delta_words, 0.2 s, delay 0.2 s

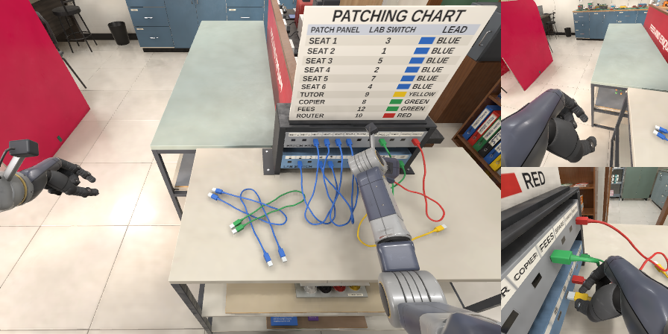R 417 593 554, 5 77 63, 100 1 -8, 2, tips 14 35 125, 16 58 126, 7 45 63, -10 43 56, -22 42 50. L -364 431 344, 46 85 28, 53 -1 -85, 15, tips 15 -26 124, 15 -69 125, 7 -43 74, -10 -40 66, -22 -39 60. Base. Head 0 47. Camera 1493, 0 73 68, 100 0 0

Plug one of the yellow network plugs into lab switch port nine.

R right 1 up 1 away 5 tipaway 0 close 1t502517494i503482494m500500500r500499500l501500500 L right 0 close 1t500500500i500500500m500500500r500500499l500500500 B500500500 E499500
